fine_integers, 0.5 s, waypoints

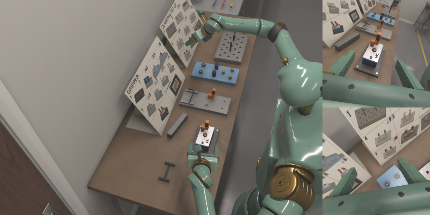R 579 -515 240, 57 -30 -76, -48 -88 -1, 90. L 378 61 164, 16 -90 -40, -98 -17 -1, 90. Base. Camera 244 732 1219, 27 -59 -76, -94 -33 -7
57860,-51531,24007,27221,-6943,10009,9022,37824,6065,16381,16540,-13949,10950,8978,0,0,0

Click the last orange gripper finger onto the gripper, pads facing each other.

57891,-51547,23975,27218,-6947,10001,9022,37774,6714,16331,16526,-13888,10960,8978,8,-25,-1
